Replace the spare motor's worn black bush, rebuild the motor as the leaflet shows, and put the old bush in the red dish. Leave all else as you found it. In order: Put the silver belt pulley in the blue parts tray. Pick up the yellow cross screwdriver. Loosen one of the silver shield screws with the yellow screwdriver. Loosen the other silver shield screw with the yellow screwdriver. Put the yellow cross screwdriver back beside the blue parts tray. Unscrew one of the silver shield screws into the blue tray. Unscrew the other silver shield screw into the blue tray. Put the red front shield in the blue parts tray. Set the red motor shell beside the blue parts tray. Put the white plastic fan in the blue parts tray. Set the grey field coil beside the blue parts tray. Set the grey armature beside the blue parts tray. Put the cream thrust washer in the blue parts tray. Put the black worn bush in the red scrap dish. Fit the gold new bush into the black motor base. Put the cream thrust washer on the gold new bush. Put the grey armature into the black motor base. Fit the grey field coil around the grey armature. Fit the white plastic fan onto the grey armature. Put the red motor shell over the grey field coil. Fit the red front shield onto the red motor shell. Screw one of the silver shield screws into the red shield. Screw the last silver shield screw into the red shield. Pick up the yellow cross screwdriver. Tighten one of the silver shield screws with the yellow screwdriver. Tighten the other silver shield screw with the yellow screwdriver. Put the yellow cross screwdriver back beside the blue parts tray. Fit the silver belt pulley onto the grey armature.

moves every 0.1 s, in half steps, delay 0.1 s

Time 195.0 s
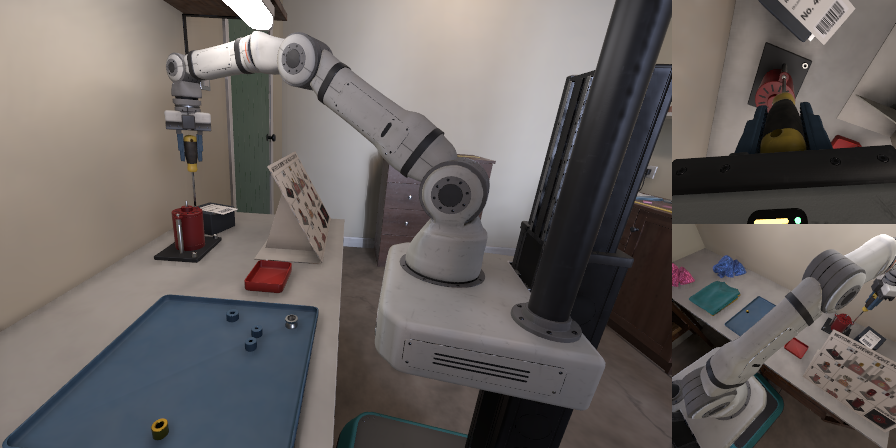C519 R399534473499600501590500543033e482472431

R502502500498482498500
R500498500500506500500
hold
hold
R500500500
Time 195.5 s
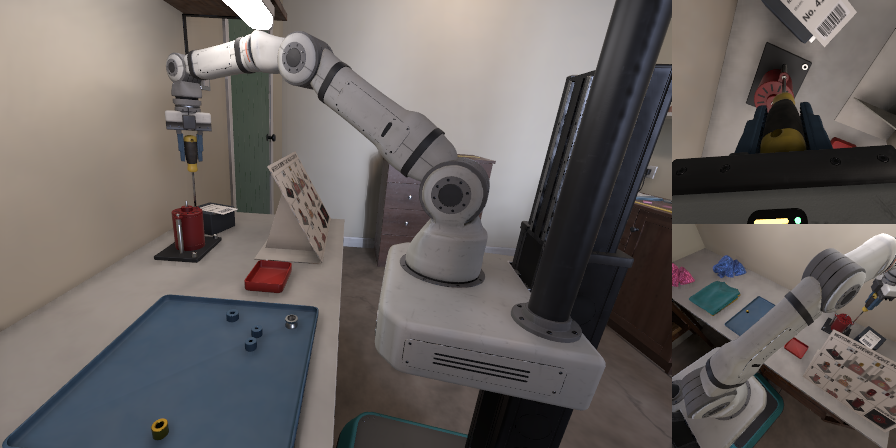C519 R399534473499600502590500543033e482472431

hold
hold
R500502500
R500504500
R500506500
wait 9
R500508500
hold
R500510500
R500510500500492500500
R500510500500478500500
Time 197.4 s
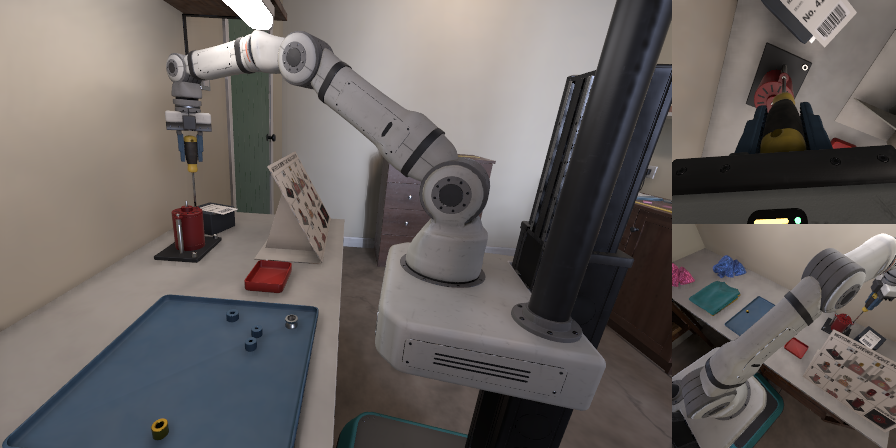C519 R399534473499600502590500544033e482472431

R500510500500468500500
R498510500500464498500
R498510500500462498500
R502510500500460500500
R500510500500462500500
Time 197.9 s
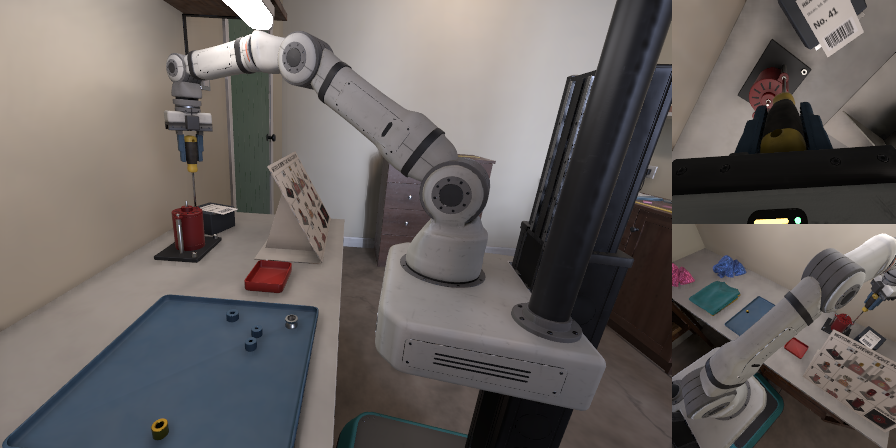C519 R399534473499600502574499567033e483471431

R500510500500462500500
R498510500500462498500
R498510500500462498500
R502510500500462500500
R502510500500462500500
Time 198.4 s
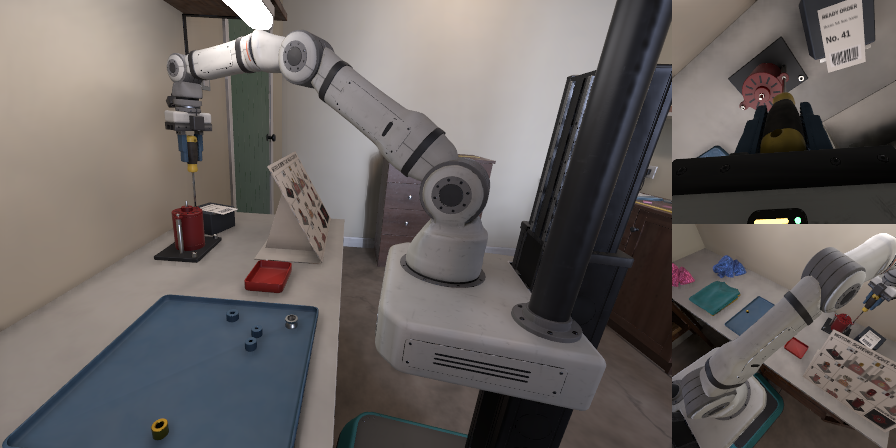C519 R399534473499600502548499588033e483472431

R502510500500462500500
R500510500500462498500
R500510500500462498500
R498510500500460498500
R498510500500460498500
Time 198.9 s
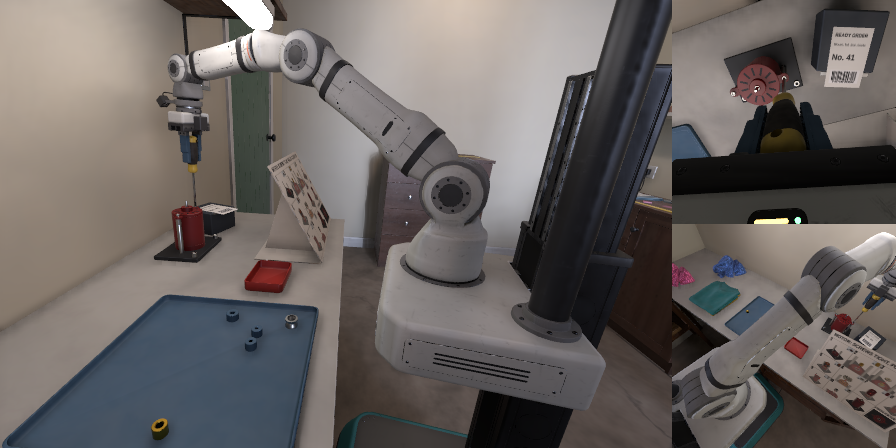C519 R400534474497600502517499598033e483471431

R498510500500462498500
R500510500500462500500
R500508500500462500500
R502510500500462500500
R502510500500462500500
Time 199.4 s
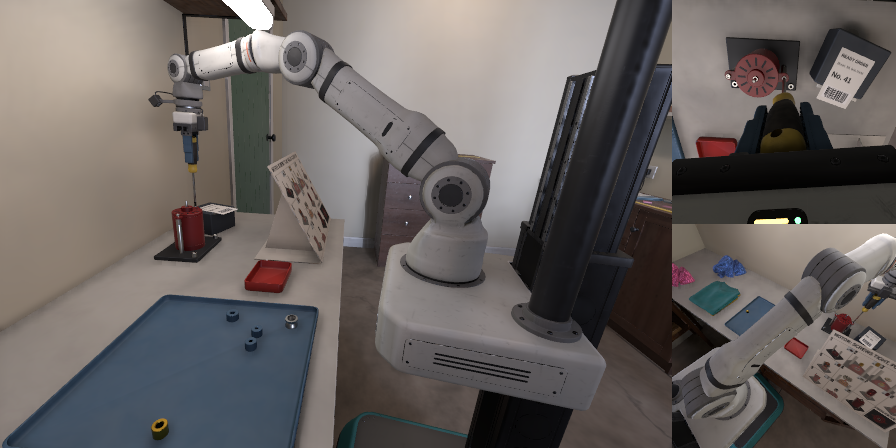C519 R399534474498600501484499599033e483471431

R498510500500462498500
R498510500500462498500
R498510498502462498500
R500510500500462500500
R500510500500462500500
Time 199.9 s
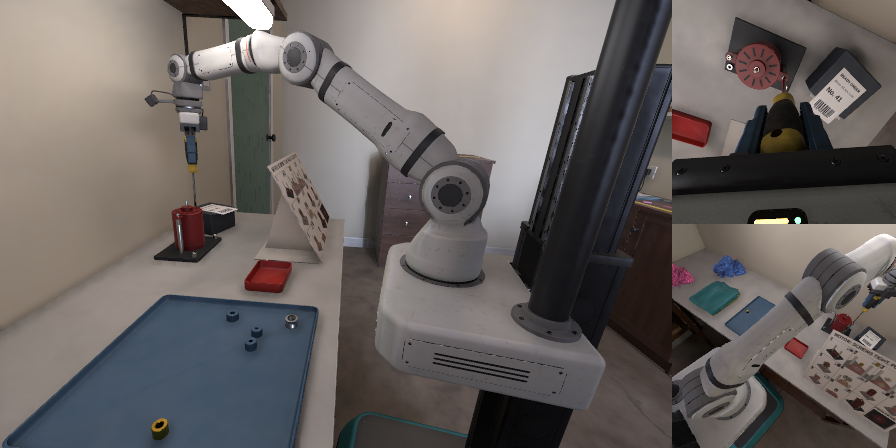C519 R399534474497600501453498588033e483472431

R500510500500462500500
R500510500500462500500
R498510500500460498500
R498510500500460498500
R500510498502462500500
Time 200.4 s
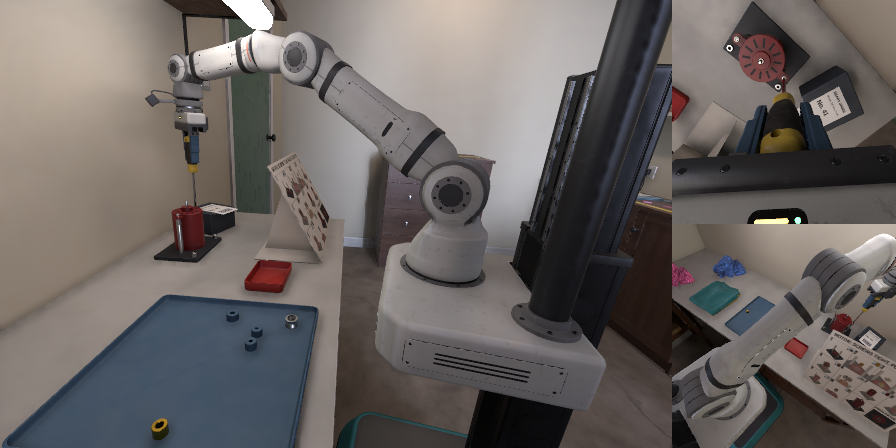C519 R399534474498600500427498568033e482472432

R500510500500462500500
R500510500500462500500
R498510500500462498500
R500510500500462500500
R500510500500462500500
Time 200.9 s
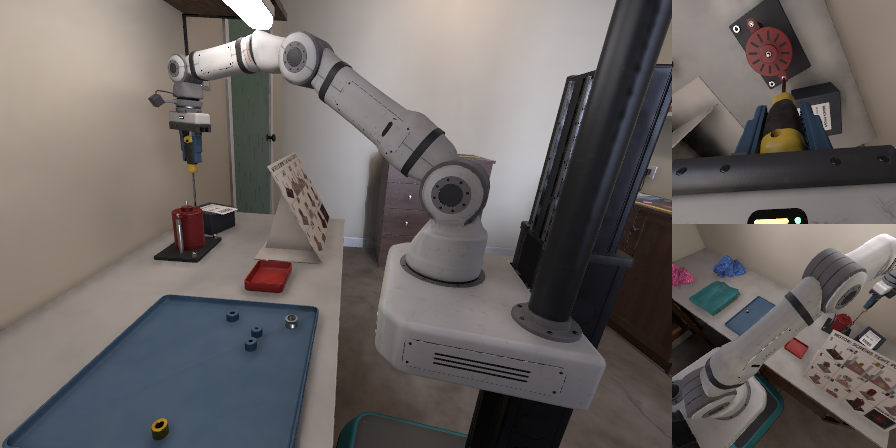C519 R399534474498600501409498541033e482472431

R500510500500462500500
R498510500500462498500
R498510500500462498500
R500510500500462500500
R500510500500462500500
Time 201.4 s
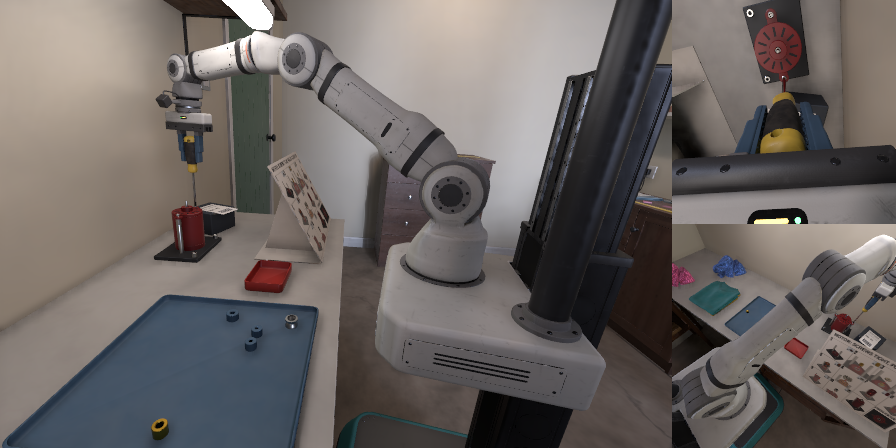C519 R399534475498600500400498509033e482472432

R500510500500460500500
R500512500500460500500
R500510500500462500500
R498510500500462498500
R498510500500462498500
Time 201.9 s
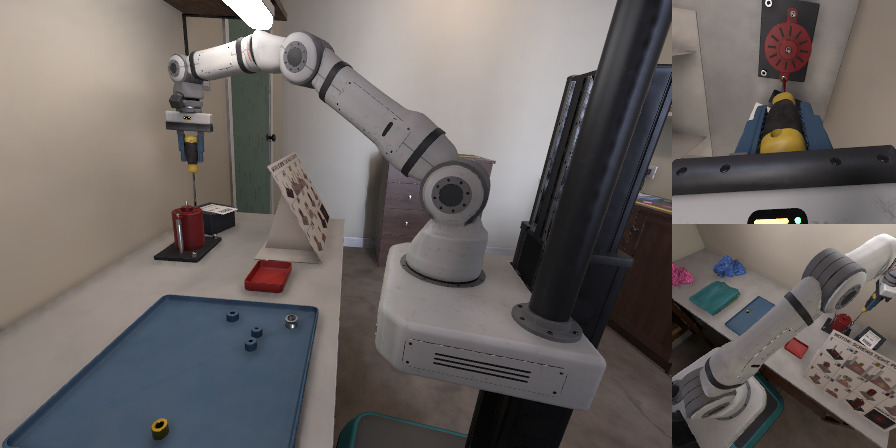C519 R399534474498600500403498476033e482472432

R500512500500462500500
R500506500500472500500
R502498500500490500500
R498498500500504498500
R500498500500508500500
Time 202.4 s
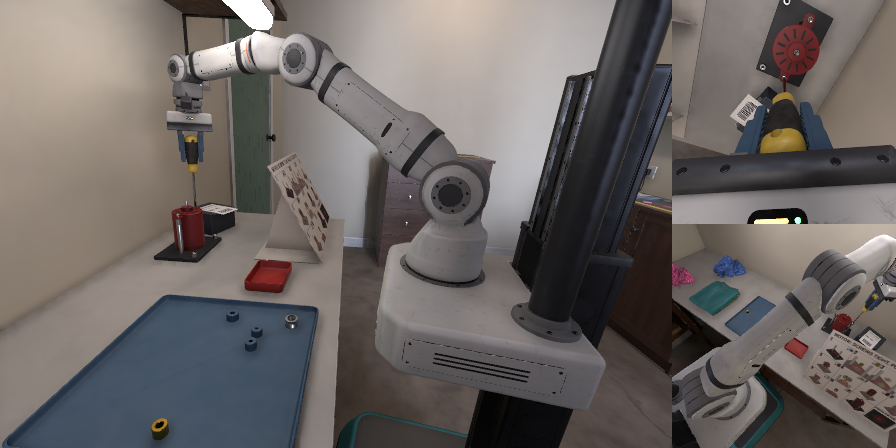C519 R398534474498600499410498456033e482472432

R500498500500508500500
R502494500
hold
R500494500
R500496500
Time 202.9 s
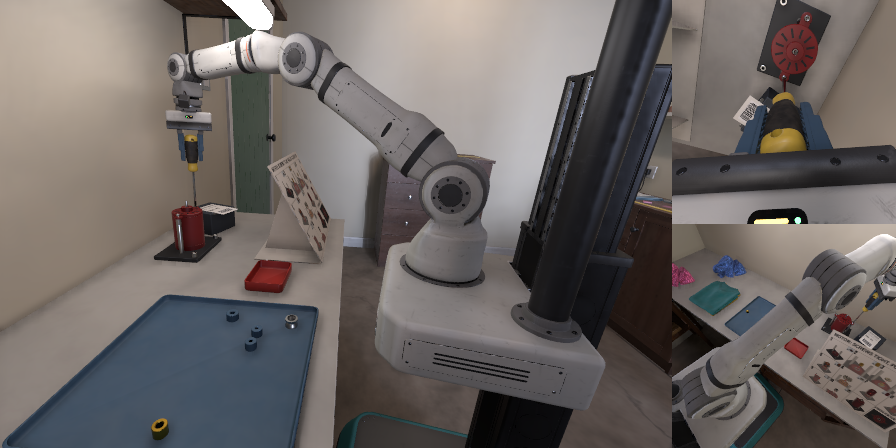C519 R398534474498600499408498460033e482472432

hold
R502498498
hold
hold
hold
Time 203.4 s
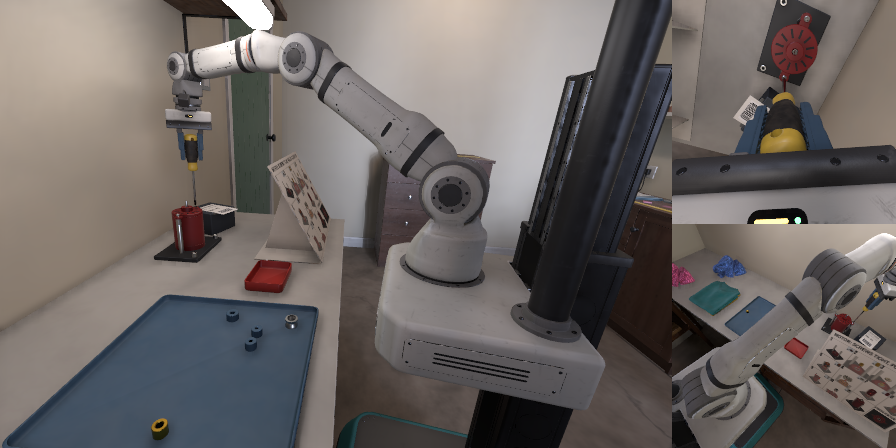C519 R398533474498600499408498460033e483472431

hold
R498498500500500498500
hold
R499500504498506498500
R501498504498538500500
R502498500500572500500
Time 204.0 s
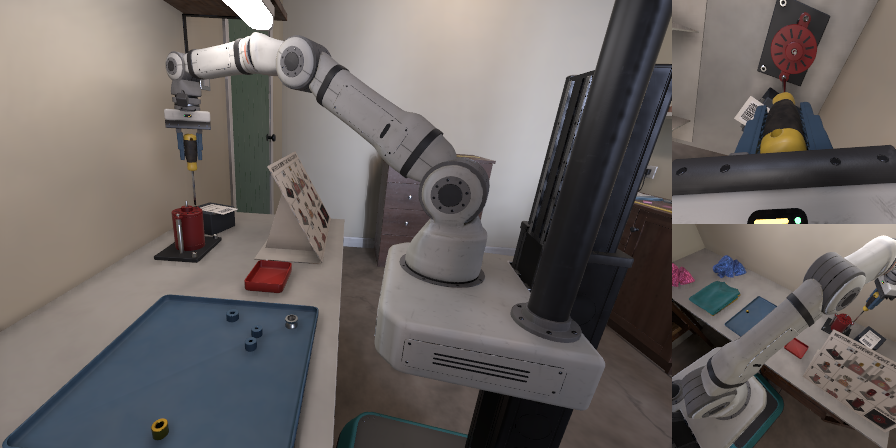C519 R398533475499600498405499469033e481474432

R500498498500592498500
R500498498500596498500
R500500502500598500500
R502500502500598500500
R502498498500596500500
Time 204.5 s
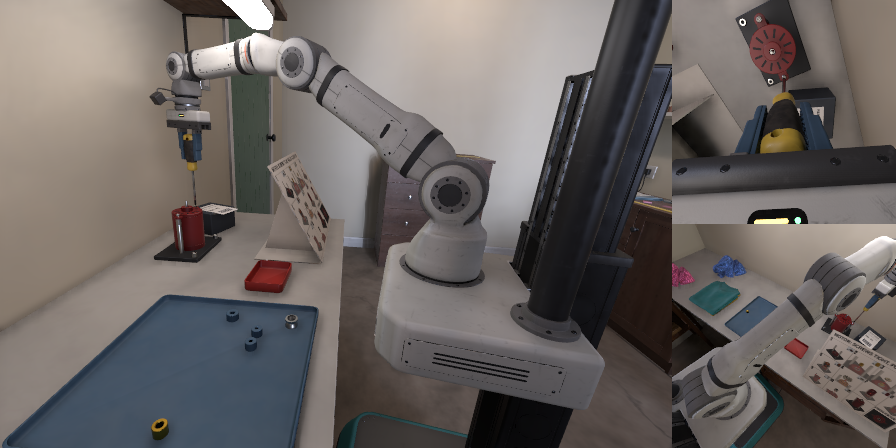C519 R399533475499600499413499550033e482473432

R498500500500596498500
R498498500500596498500
R502498500500598500500
R502498500500598500500
R502498498500598500500
